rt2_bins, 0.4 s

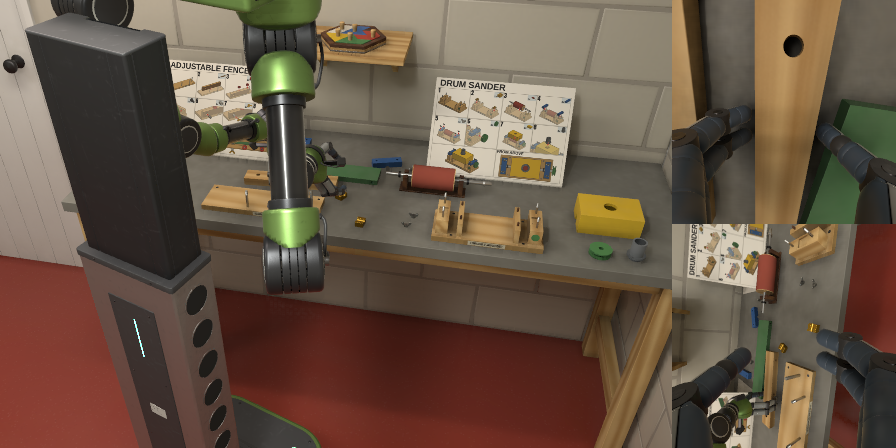R 380 -162 260, 79 -11 -61, -60 -38 -70, 60, tips 0 -39 145, 12 38 147, -12 38 147. L 606 176 21, 0 0 -100, 94 35 0, 59, tips 0 39 146, 12 -37 147, -12 -37 147. Base. Camera -798 -833 1102, 70 40 -59, 49 -87 -1

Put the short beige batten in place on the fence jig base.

0 128 128 128 128 128 128 134 128 128 128 128 128 128 128 128 128 128 128 128 128 128 128 192 128 119 128 128 135 128 128 136 128 128 128 128
